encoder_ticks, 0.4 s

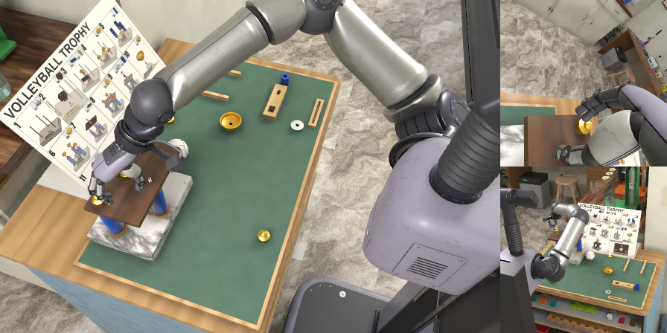R joints 126 14 54 85 -61 -36 14, 554 85 221, 0 0 -100, 71 70 0, 42, tips 13 12 104, 20 67 105, 6 66 105, -8 34 56. Torso joints 747. Base. Camera 207 372 866, 19 -53 -83, -94 -33 -1
3479,2211,2668,3015,1357,1639,2212,42,13,12,104,20,67,105,6,66,105,-8,34,56,747,0,0,2048

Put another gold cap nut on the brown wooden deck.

3527,2353,2670,3272,1325,1687,2137,42,14,12,104,19,67,105,6,66,105,-8,34,55,746,0,0,2048
